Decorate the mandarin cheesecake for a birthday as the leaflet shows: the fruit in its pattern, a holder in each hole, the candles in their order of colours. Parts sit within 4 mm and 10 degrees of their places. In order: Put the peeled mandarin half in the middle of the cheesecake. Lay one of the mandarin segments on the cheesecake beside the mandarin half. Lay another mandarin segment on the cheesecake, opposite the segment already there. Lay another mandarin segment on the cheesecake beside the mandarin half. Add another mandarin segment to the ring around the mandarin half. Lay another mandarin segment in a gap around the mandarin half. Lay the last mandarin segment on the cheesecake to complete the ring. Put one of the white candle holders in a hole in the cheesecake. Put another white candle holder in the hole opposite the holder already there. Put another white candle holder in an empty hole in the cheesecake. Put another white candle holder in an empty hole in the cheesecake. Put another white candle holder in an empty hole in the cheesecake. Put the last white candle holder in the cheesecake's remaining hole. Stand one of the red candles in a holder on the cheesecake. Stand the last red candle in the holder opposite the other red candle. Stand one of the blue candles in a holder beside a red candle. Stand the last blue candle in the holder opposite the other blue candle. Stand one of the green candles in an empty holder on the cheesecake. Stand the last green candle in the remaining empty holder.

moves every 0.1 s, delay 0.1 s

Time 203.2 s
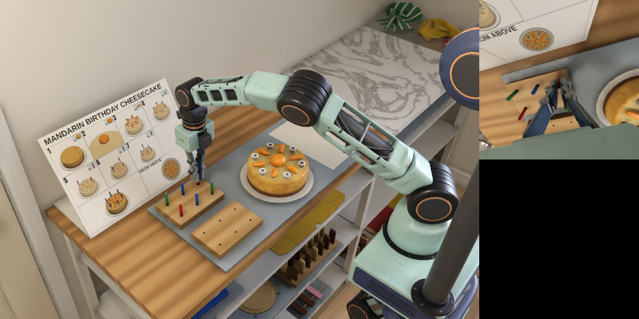C541 R471735511501600499569500572008e534635457

hold
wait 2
R501497500
R501493500
R500487499
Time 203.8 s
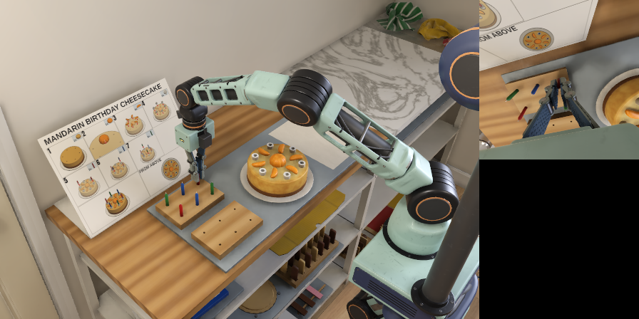C541 R472734511501600499569500572008e534635457

R499482499
R499476500
R500472501
R501467502
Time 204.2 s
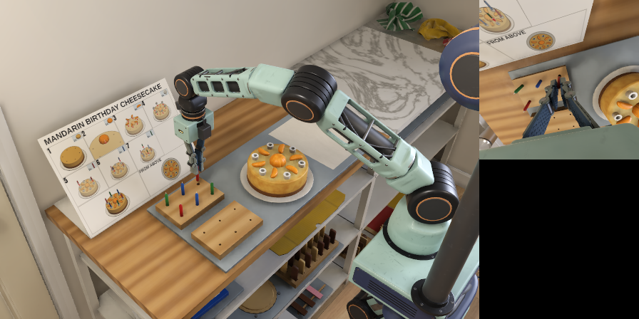C541 R471726511501600500569500573008e536632457

R502463502e507491499
R511464505e510488498
R521469508e515483498
R533481511
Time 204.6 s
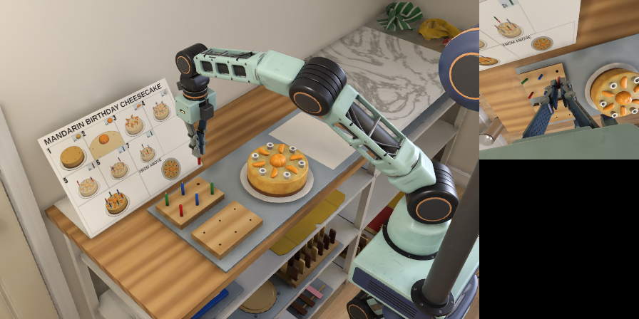C541 R474711513501600500569500573008e540627456

R540492514
R542498515
R542500516
R543500515
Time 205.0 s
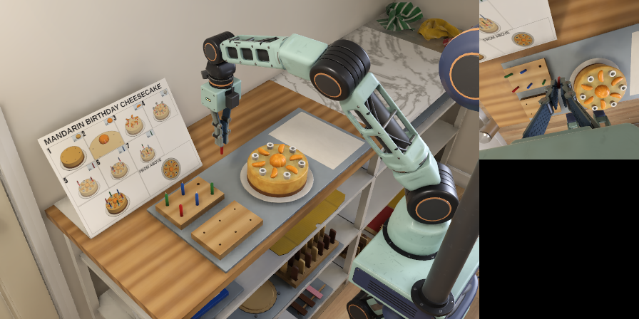C541 R492707519500600499569500572008e549618456

R544499515
R544498515
R543499515
R542499515e515490502
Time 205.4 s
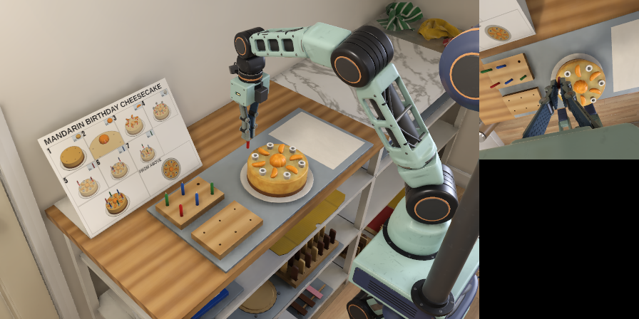C541 R511707525500600499569500573008e559611457

R541499514
R537499513
R534500512
R530500511
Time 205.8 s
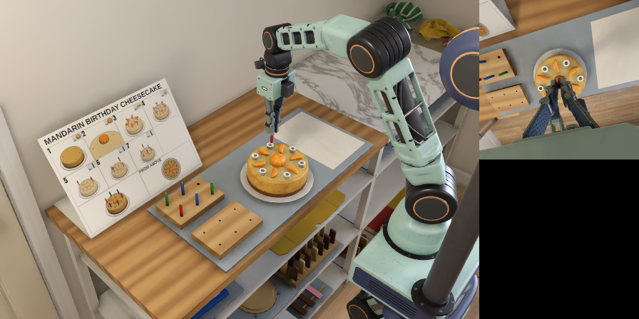C541 R528706531501600499569500573008e566607458

R527500510
R525502509
R522505508
R516509506
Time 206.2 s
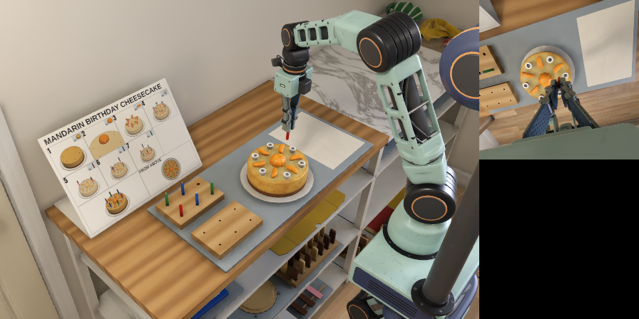C541 R540707535501600499569500573008e571605460

R509512504
R504513502500500499500
R502511500
R500508500
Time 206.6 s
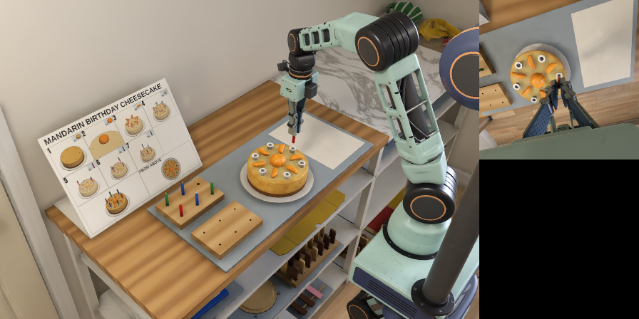C541 R543712537502600499569500572008e571605462

R500506500
hold
hold
hold
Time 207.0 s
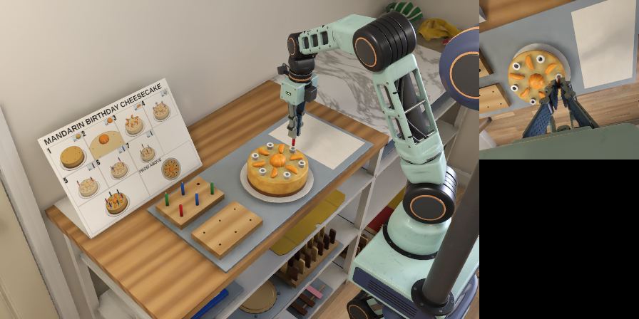C541 R544714537502600499569500572008e570606462

R500502500
R499504500
R499504499
R500503499
R501503499
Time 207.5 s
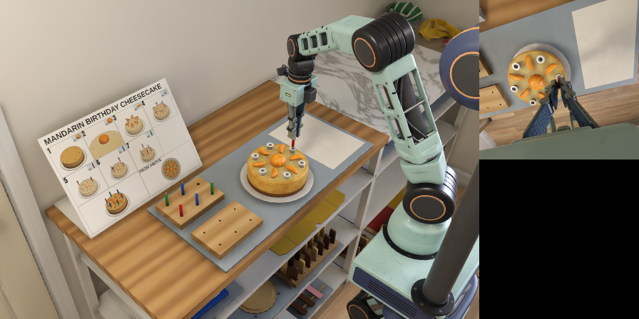C541 R543715537502600499569499572008e570606463

R501503499
R500502500
R500501500
R500501500
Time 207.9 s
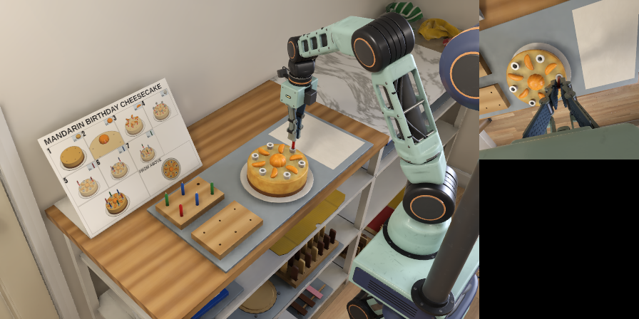C541 R543716536502600499569500572008e569606463

hold
hold
R499501500
R499502500
R500502500
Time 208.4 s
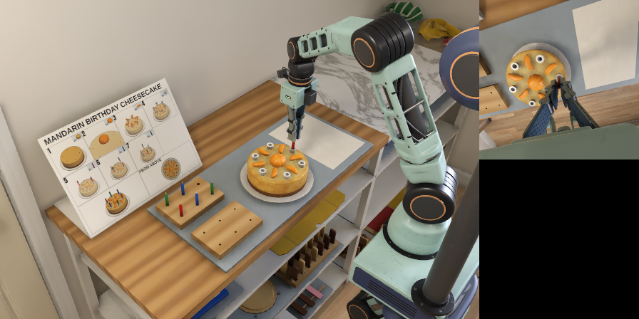C541 R543717536502600499569500572008e569607463

R501503500
R500503500
R500502501
R500501501
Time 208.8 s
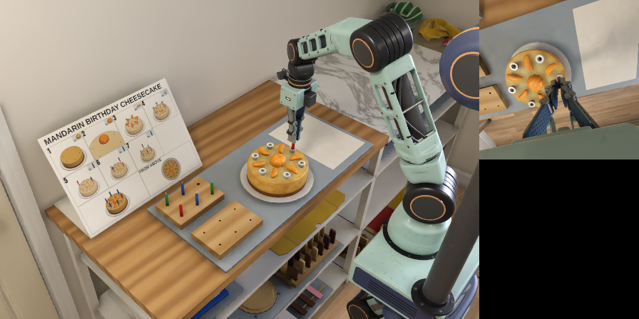C541 R543718536502600499569500573008e569607463

hold
hold
R500502500
R500503500
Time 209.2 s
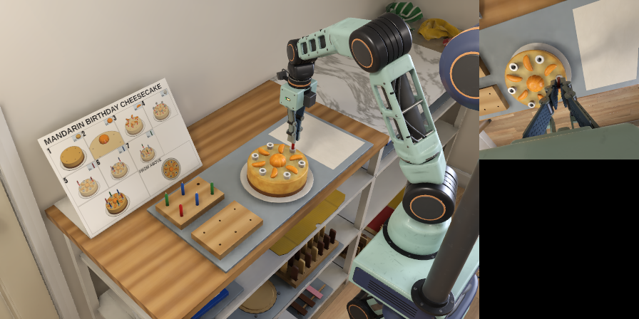C541 R543718536502600499569499573008e569607463

R500503500
R500503500
R500503500
R500504500
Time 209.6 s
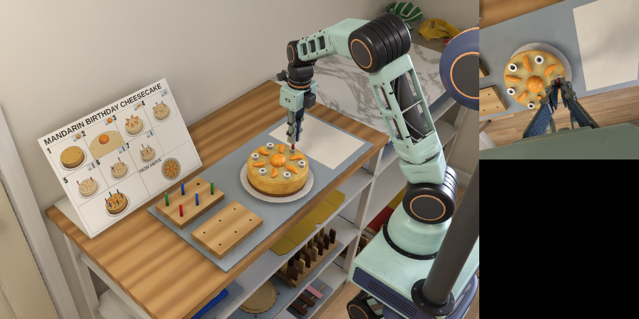C541 R543719536502600499569500573008e568607464

hold
hold
R500505499
hold
R500506499
R500507499
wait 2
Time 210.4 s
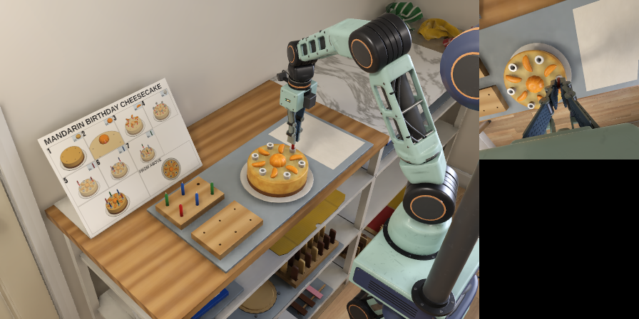C541 R543719536501600500569499572008e568607464

R500505499
R500503499
R500501499
R500500499
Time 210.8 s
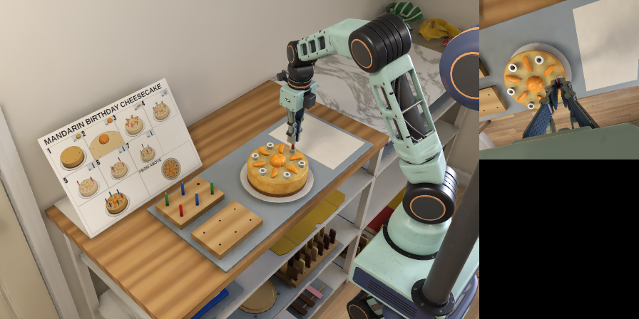C541 R543719536502600500569499572008e568607464

R501499500
hold
R500500500
hold
hold
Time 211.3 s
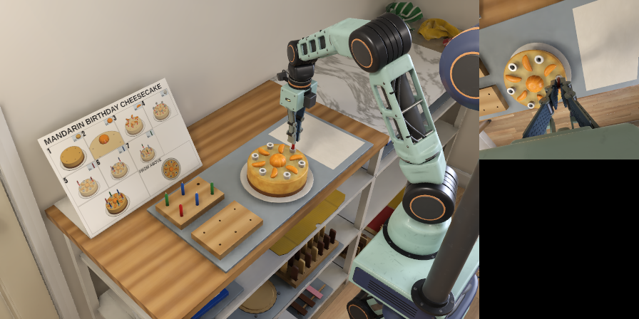C541 R543719536502600499569500572008e568607464

hold
R500498500
R500496501
R499494501
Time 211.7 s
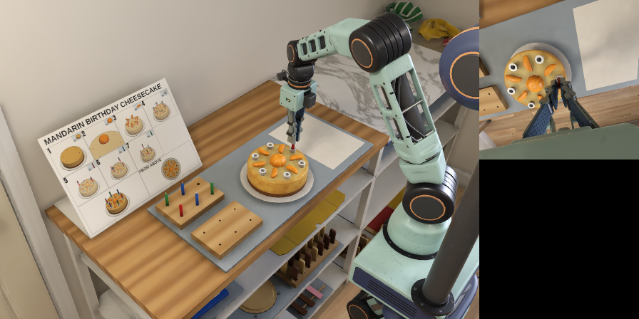C541 R543719536502600499569500572008e569607464

R499495500
R500496500
R501497500
Re499500497
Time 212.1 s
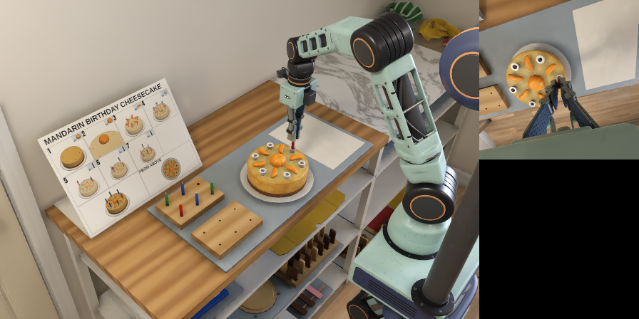C541 R543717536502600499569499572008e569607463

R500499499
hold
R500500500
hold
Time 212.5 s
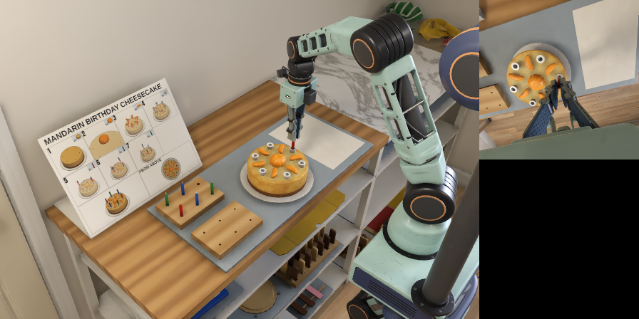C541 R543716536502600499569499572008e569607462

hold
R500502500
R500503500
R500504500
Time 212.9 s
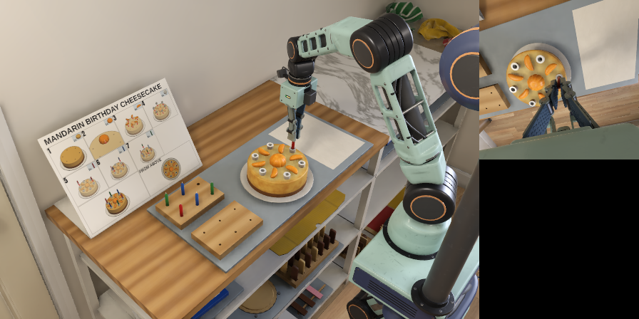C541 R543717536502600499569499572008e569607463

R500504500
R500504500
R500504501
R500504501
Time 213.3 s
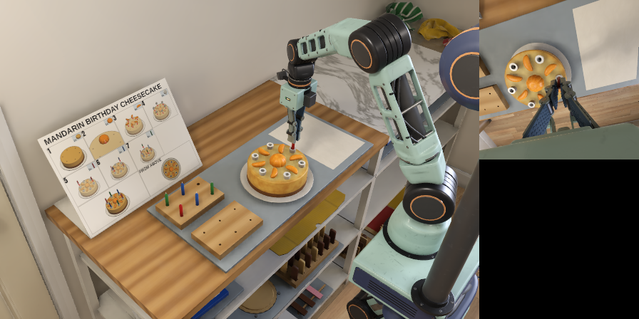C541 R543719536502600499569500572008e568607463

R499504500
R500504499
R500505499
hold
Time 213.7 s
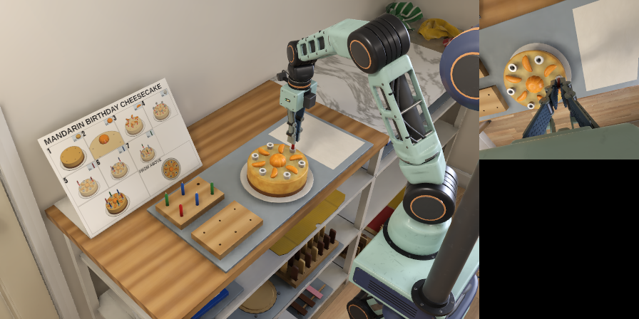C541 R543719537501600500569499572008e568608464

hold
hold
R500503499
R500501499500500500515
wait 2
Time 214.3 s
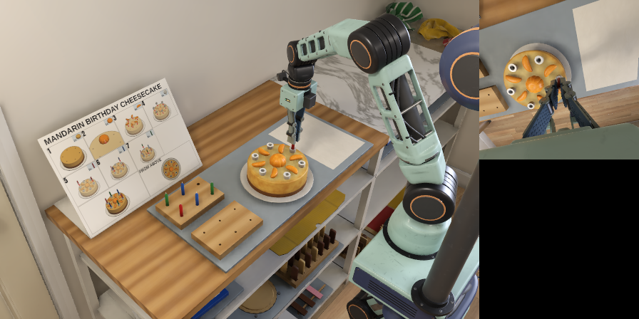C541 R543719537502600500569499572008e568607463

hold
hold
hold
hold
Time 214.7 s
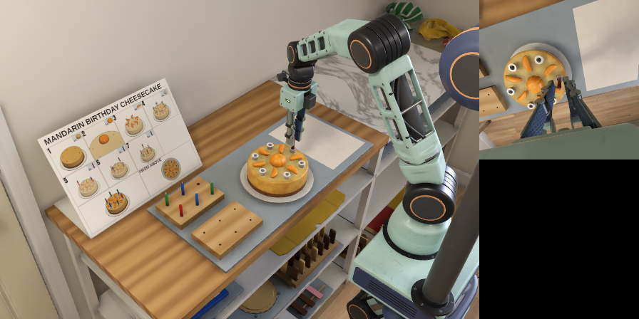C541 R543720536501600500569499572023e568607463

R500494500
R500487500
R499478500
R497472499
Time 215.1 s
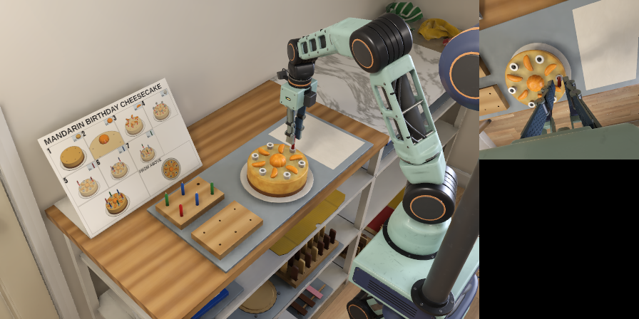C541 R543717536501600499569499572023e569607463

R489470492
R478472484
R468486477
R462500474
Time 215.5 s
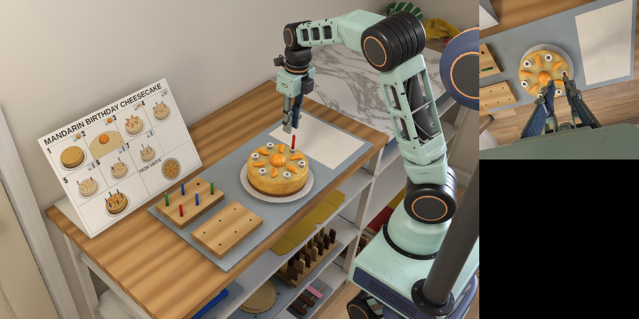C541 R538705533501600500569499572023e573604458

R459507472e484505489
R458508470
R460507470
R460506471
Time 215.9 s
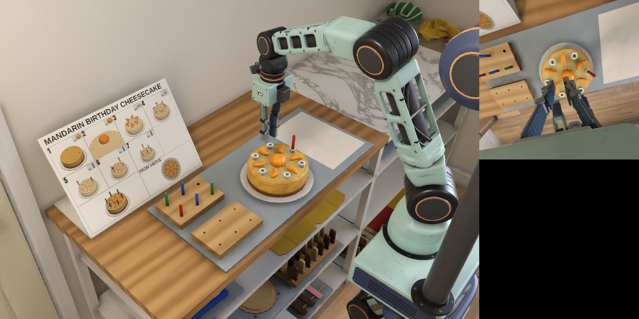C541 R521706521502600500569499572023e568605453

R460506471
R461506471
R460507470
R459508470e479512489
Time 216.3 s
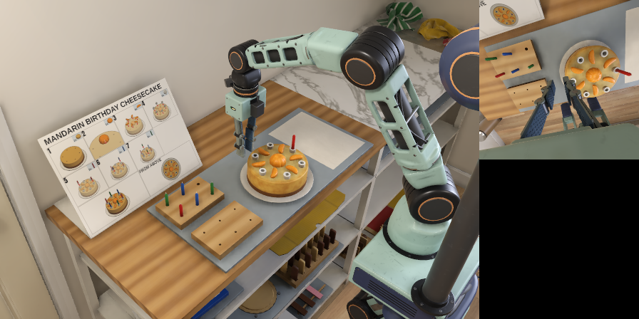C541 R506708510502600500569499572023e561608449

R460508471e479514489
R460508471e480515490
R461507472e480515491
R461507471e479516492
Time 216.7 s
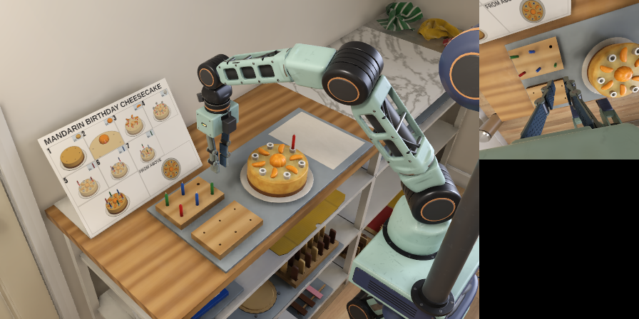C541 R486712495502600500569499572023e552614445

R460507472e479518493
R462508475e479520494
R468513479e481520495
R476520483e483519496
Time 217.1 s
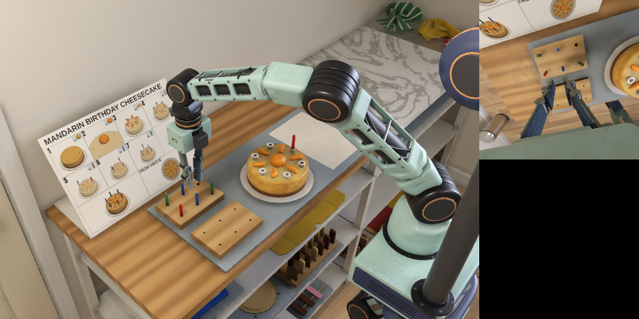C541 R469715484502600500569499572023e542622441

R487526491
R495528495
R499526498
R500522499
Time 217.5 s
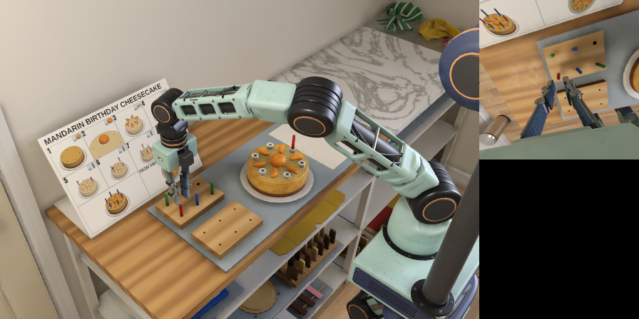C541 R462725479502600500569499572023e536630440

R500518500
R499514501
R499510501
R500506501
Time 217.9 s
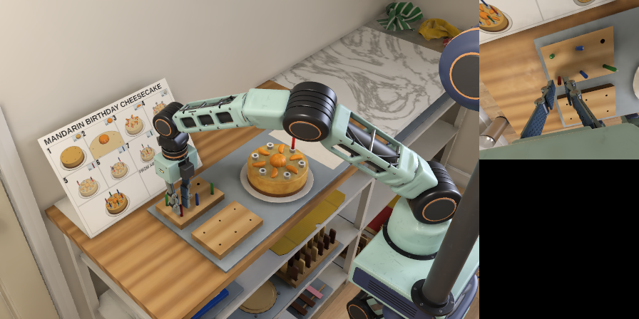C541 R462734478502600499569499572023e534632440

R500503500
R500501500
hold
hold
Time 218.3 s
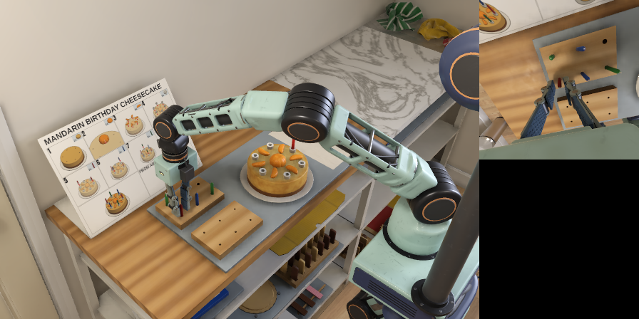C541 R462735479501600500569499572023e534633441

hold
R500500501
R500500501500500500477
hold
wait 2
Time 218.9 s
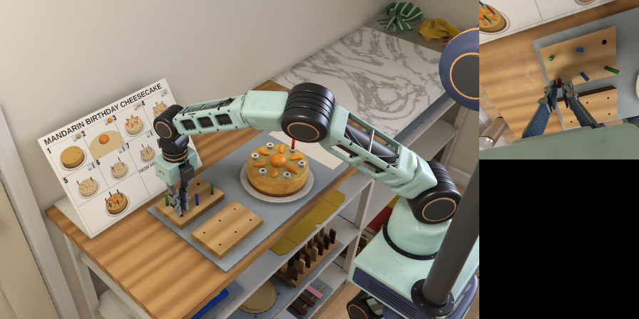C541 R462735479501600499569499572009e534633441

hold
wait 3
R500497501
R500493501
R500487501
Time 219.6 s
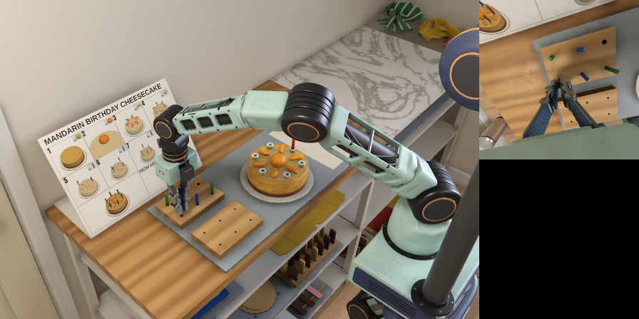C541 R462735479501600499569499572008e534633441

R499483500
R499478500
R500472501
R500466501
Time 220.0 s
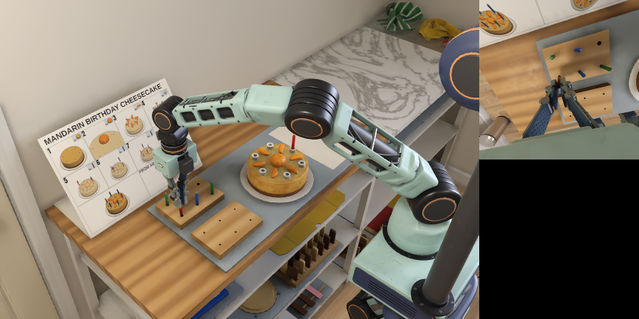C541 R462728479501600500569499572008e536630441

R501462501
R506461504e510488500
R514464508e513485500
R525477513e518481502
